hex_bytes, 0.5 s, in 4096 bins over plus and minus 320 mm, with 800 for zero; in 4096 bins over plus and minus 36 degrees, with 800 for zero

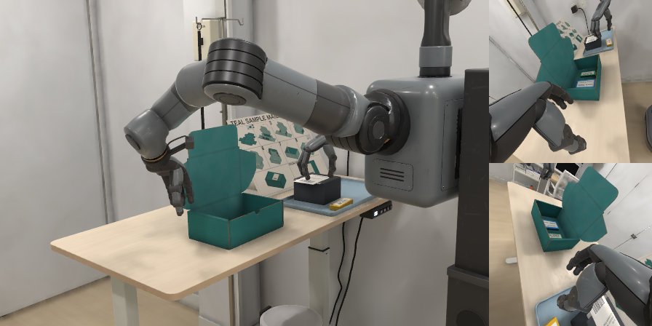R 212 376 1581, 4 100 -3, -100 4 2, 53, tips 16 12 124, 27 81 125, 6 81 125, -16 81 121. L -157 354 1226, 18 98 -2, -7 0 -100, 70, tips 17 -3 124, 28 -90 125, 6 -90 125, -16 -90 121. Base. Camera 1392, -1 21 98, 100 3 0

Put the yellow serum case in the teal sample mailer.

68A55988C836835EAC72E80080080080080080080080080080080080080080080080080080043A800800800800800800800800800800800800800800800
